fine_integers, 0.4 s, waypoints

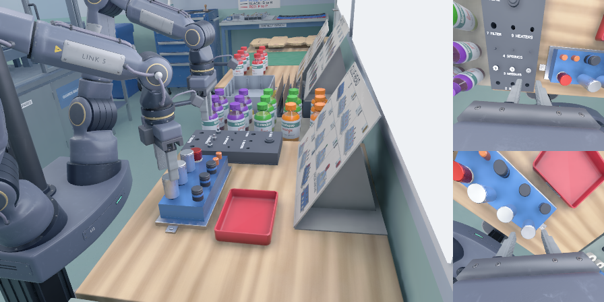R 399 -56 86, 0 0 -100, 71 -70 -1, 53. L 407 243 106, 0 0 -100, 0 -100 0, 28. Base. Camera 720 -724 475, -23 87 -44, 97 23 -7
39940,-5595,8646,-28954,-12085,51,5305,40749,24271,10620,31398,52,-74,2801,0,0,0

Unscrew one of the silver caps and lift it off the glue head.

40017,-5445,5550,-29738,-10149,71,4605,40758,24319,10601,31396,54,-75,2801,3,-25,-2
